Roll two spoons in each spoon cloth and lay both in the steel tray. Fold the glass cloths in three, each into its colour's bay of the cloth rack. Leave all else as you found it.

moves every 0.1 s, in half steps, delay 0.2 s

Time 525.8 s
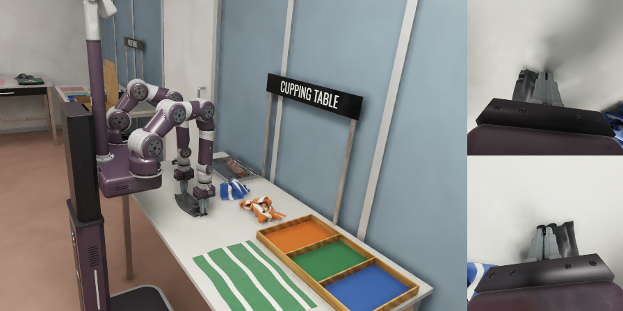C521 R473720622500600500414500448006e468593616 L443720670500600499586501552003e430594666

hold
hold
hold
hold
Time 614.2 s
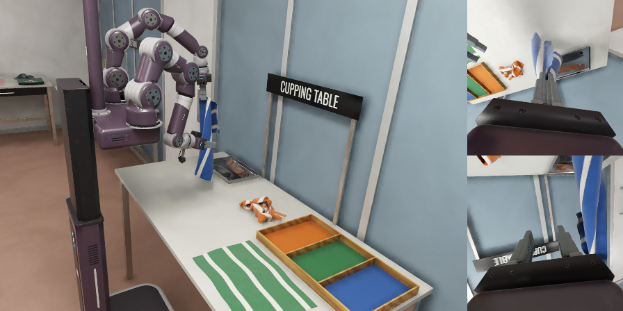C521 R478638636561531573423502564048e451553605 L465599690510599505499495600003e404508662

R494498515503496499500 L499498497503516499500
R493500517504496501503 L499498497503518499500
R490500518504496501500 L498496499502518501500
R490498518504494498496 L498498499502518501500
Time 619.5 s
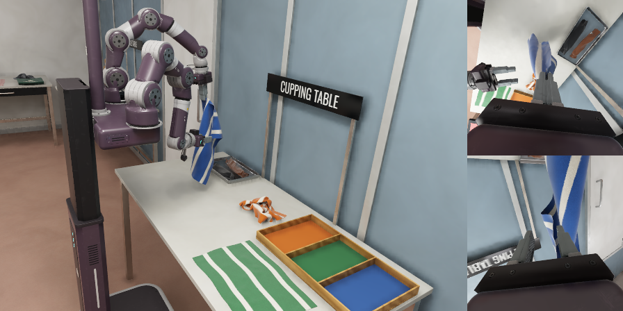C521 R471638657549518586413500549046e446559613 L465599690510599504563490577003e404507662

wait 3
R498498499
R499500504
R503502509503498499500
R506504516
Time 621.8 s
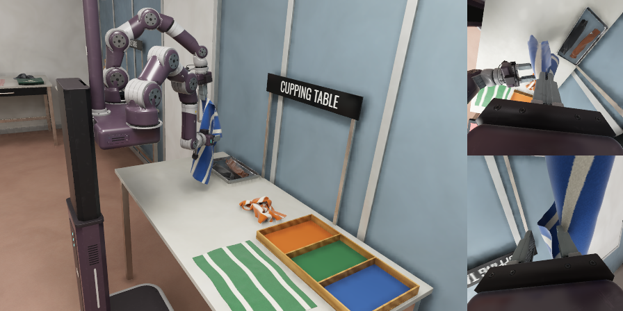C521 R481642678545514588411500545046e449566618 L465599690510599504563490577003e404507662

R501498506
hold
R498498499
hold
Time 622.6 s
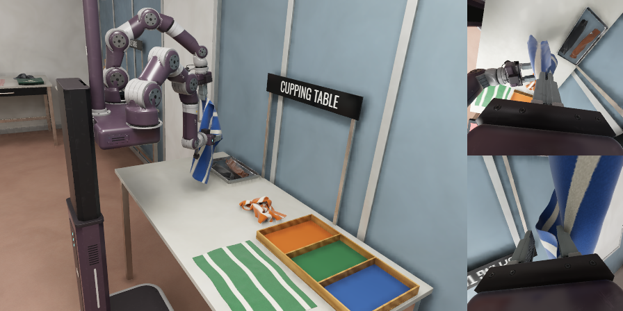C521 R482642680545514588411500545046e450566618 L465599690510599504563490577003e404507662

hold
hold
hold
hold
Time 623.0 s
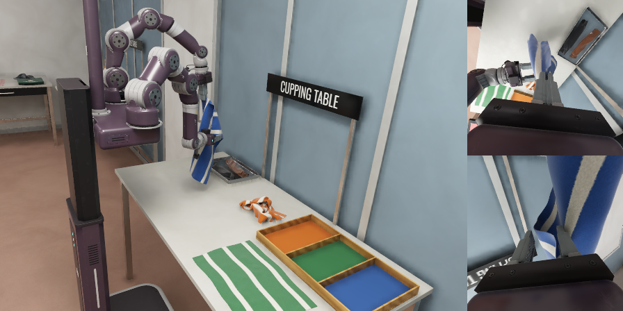C521 R482642680545514588411500545046e450566618 L465599690510599504563490577003e404507662

hold
hold
hold
hold
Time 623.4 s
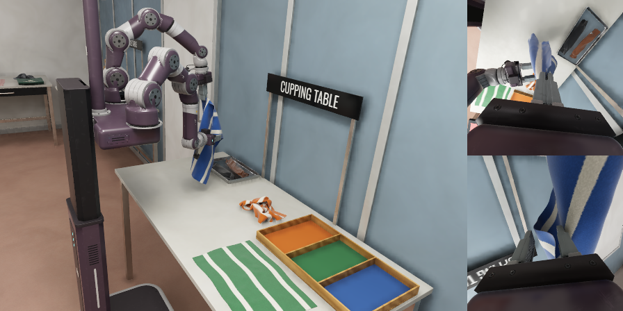C521 R482642680545514588411500545046e450566618 L465599690510599504563490577003e404507662

hold
hold
hold
hold
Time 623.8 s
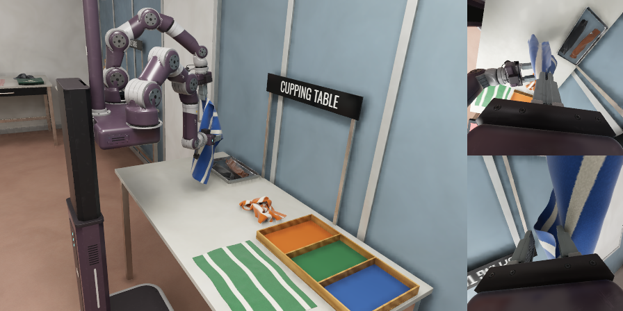C521 R482642680545514588411500545046e450566618 L465599690510599504563490577003e404507662

hold
hold
hold
hold
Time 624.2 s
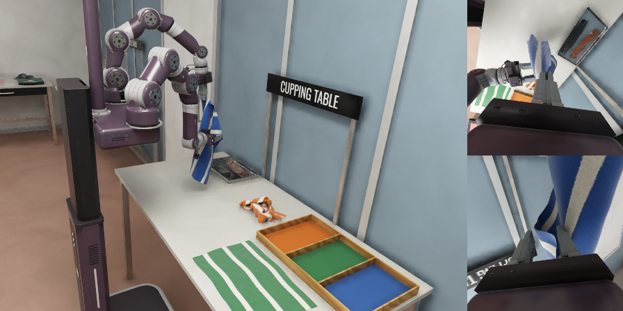C521 R482642680545514588411500545046e450566618 L465599690510599504563490577003e404507662

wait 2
R497500498500500500492
R496502499500500500484
R494502501
R494500498500500500493
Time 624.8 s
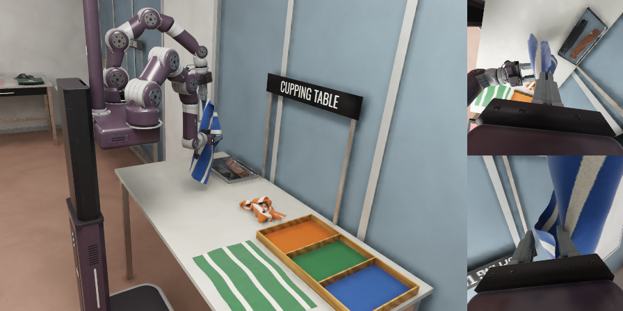C521 R482643680545514588411500546030e449567619 L465599690510599504563490577003e404507662

R494500498
R496500499
hold
R498498499
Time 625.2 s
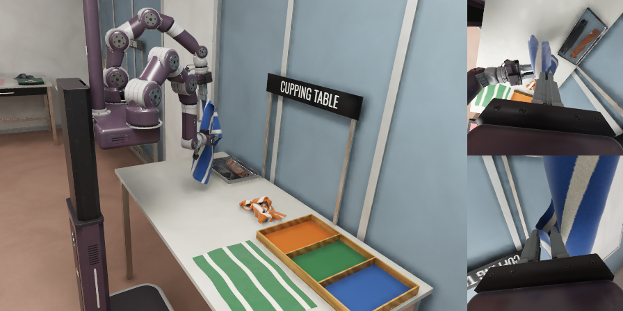C521 R481643680545515588411500545023e449567619 L465599690510599504563490577003e404507662

R498498499502500501492
hold
hold
R499498497500500500494
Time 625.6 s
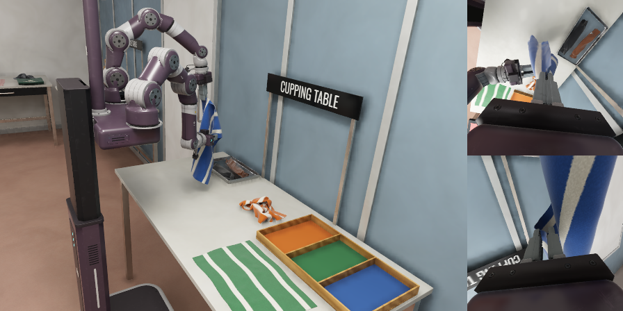C521 R481643681545514588411499545015e449567619 L465599690510599504563490577003e404507662

hold
hold
R497498498501500498495
hold
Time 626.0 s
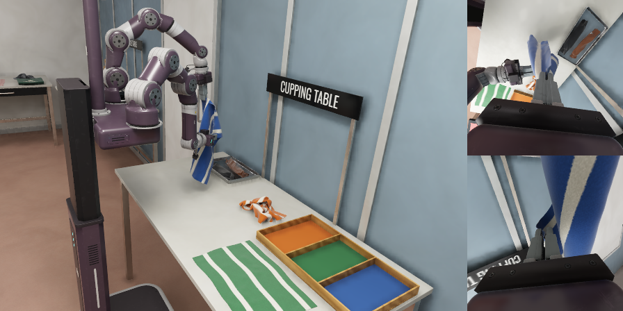C521 R481643681545514588411499545009e449567619 L465599690510599504563490577003e404507662

hold
hold
hold
hold
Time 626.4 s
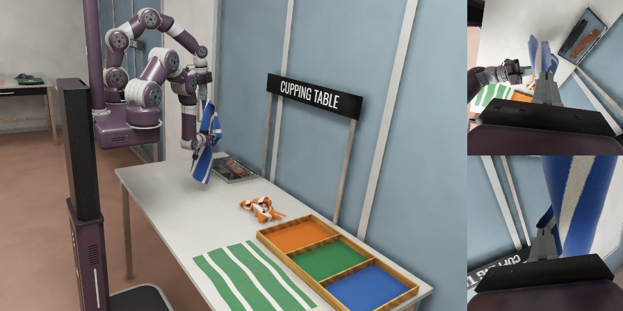C521 R480643681545514588411500545002e448568619 L465599690510599504563490577003e404507662

hold
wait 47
R498496499497500501500 L499498502500502500500
R496492499493500503500 L501500506502506501500
R493488500491500503500 L500500510503508499500
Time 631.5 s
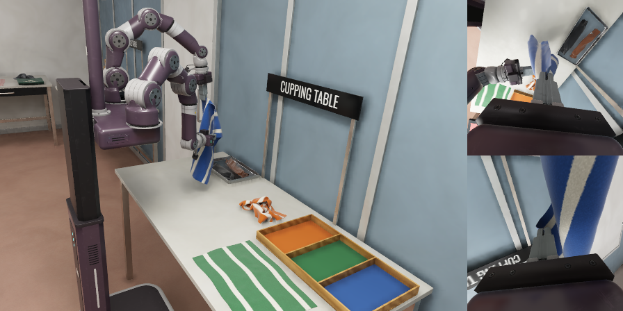C521 R480643681545515588411500545002e448567619 L465599690510599504563490577003e404508662

R491484499489500502500 L501500513503510499500
R489482498485500504500 L502500518504514498500
R488480499482498505500 L501500523504516498500
R488478499481498506500 L501500523504516498500
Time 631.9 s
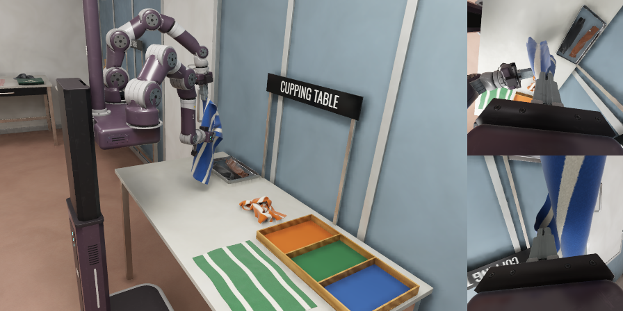C521 R479640681544524586411502545002e447559619 L466599694511599505569489571003e405508664

R488476499483498508500 L504500522506516499500
R488476499483498508500 L503498524506516499500
R488478499481496506500 L501498523504516498500
R488478499481496506500 L503500524504516498500
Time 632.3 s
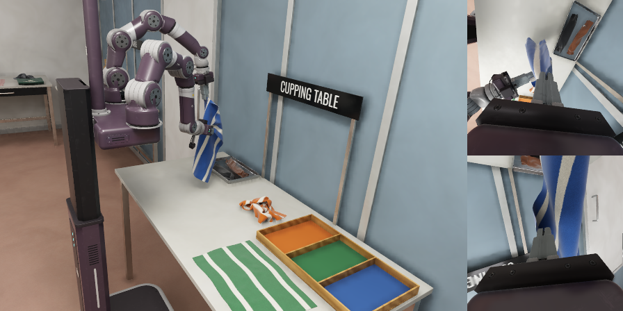C521 R477636681542538583410503544002e445547617 L467600700512599507577486562003e406509666

R489478502483496508500 L503500524506516499500
R490478500483496508500 L503500524506516499500
R488478499483498508500 L504502522506516499500
R488476499481498506500 L503502521506516499500
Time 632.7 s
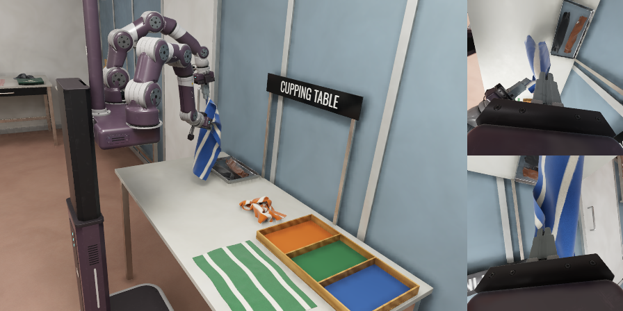C521 R474631681537551578409504540002e443536615 L468600705514599508584484551003e407511669

R490474500481496506500 L503500521506516499500
R489474502483496508500 L503500521506516499500
R487476501483496508500 L503502524506516499500
R488478499481496506500 L503500524506516499500
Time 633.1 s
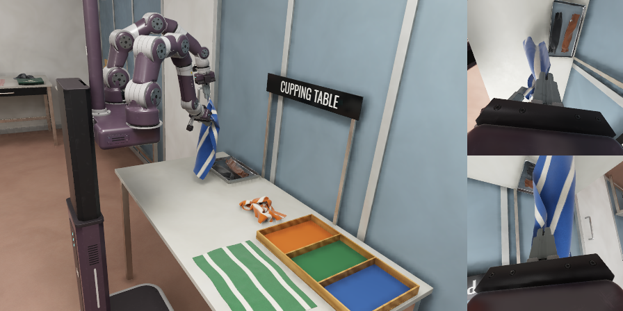C521 R472626682532563571407505538002e440528612 L469601711516598510590482539003e408512672

R490476500481496506500 L501500523506516502500
R488476499483496508500 L501500523506516502500
R488478499483496508500 L503498524506516499500
R488480499482496505500 L504498522506516499500
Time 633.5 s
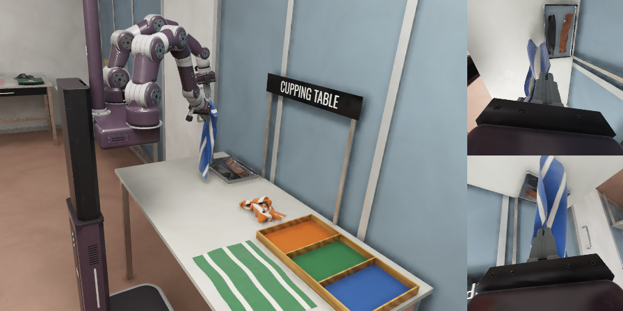C521 R470621682526574562406505534002e438521610 L469602717516598511594481527003e409514674

R488478499482496505500 L504498522507516500500
R487478501483496508500e499478509 L503500521507516500500e504506505
R487478501483496508500 L501502523506516499500e505512513
R486478500481496506500 L503500524504516501500
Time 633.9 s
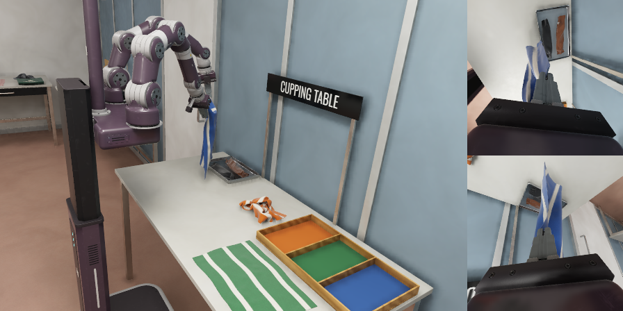C521 R467617682521583552405505531002e437516610 L471602722518597514597480514003e410516677

R486478500481496506500 L504500522506516502500
R487478501483496508500 L504500522507516500500
R488478499483496508500 L504500522507516500500
R488476499482496505500 L503500521507516500500
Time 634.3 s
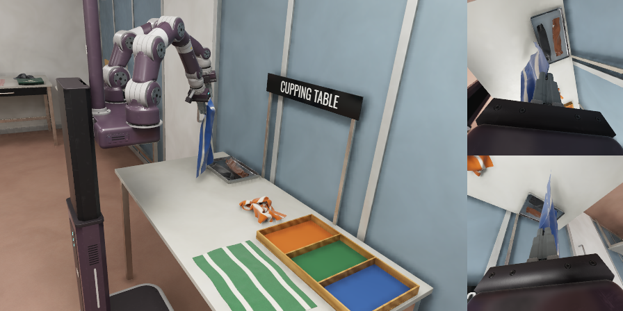C521 R465612683515590540404504527002e437514611 L472603728519597515598481501003e411518680

R488476499482496505500 L504500519507516500500
R491478499484496506500 L504498519504514501500
R491482499485496507500 L500498517504512501500
R492482497487496505500 L501498513504512501500
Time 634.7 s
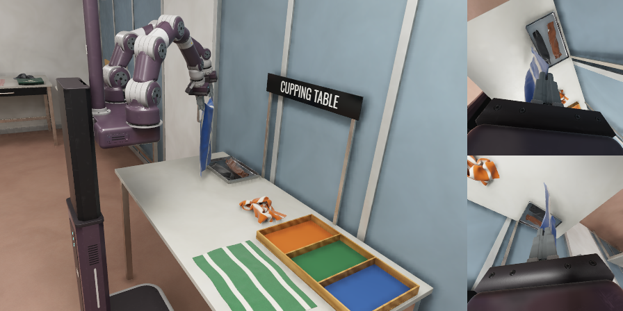C521 R462607683510596528403504523002e436513613 L472603734520597517598482489003e412520683

R492484494491498503500 L502500511504510501500
R492488497492498502500 L502500508504508501500
R494490498493498503500 L501496506504506501500
R495492497495498504500 L499496504503504499500
